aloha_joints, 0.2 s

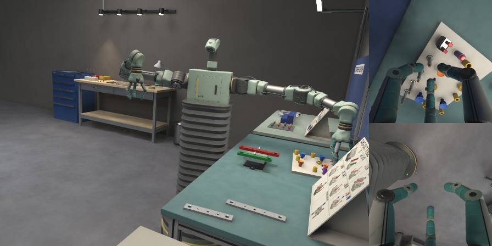R joints 136 88 -109 129 -126 142 -101, 283 -420 270, 0 0 -100, 1 -100 0, 63, tips 0 -39 147, 34 20 147, -34 20 147. L joints 90 72 -105 38 -107 96 -99, 395 736 94, 0 0 -100, 81 -58 0, 34, tips 0 25 147, 22 -12 146, -22 -12 146. Torso joints 406. Base. Camera 1835 252 513, -95 -21 -23, -24 97 7
[1.567, 1.251, -1.838, 0.667, -1.867, 1.678, -1.734, 0.24, 0.000, 0.025, 0.147, 0.022, -0.012, 0.146, -0.022, -0.012, 0.146, 2.375, 1.536, -1.899, 2.255, -2.200, 2.472, -1.770, 0.44, 0.000, -0.039, 0.147, 0.034, 0.020, 0.147, -0.034, 0.020, 0.147, 0.406, 0.000, 0.000, 0.000]

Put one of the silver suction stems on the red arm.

[1.515, 1.225, -1.824, 0.610, -1.826, 1.649, -1.755, 0.24, 0.000, 0.026, 0.146, 0.022, -0.013, 0.146, -0.022, -0.012, 0.146, 2.375, 1.535, -1.899, 2.255, -2.199, 2.471, -1.770, 0.44, 0.000, -0.040, 0.147, 0.034, 0.020, 0.147, -0.034, 0.019, 0.147, 0.406, 0.000, 0.000, 0.000]
